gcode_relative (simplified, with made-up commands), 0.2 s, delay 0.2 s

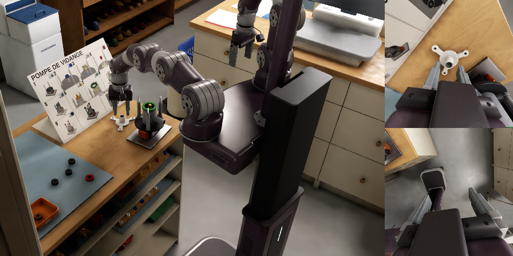R 278 -307 310, 0 0 -100, 0 -100 0, 94. L 590 64 63, -1 0 -100, -70 -71 0, 42. Base. Camera -576 998 1159, 50 -61 -62, -74 -67 6

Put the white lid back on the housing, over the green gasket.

T2 G91 G1 X0.5 Y-0.4 Z-3.5
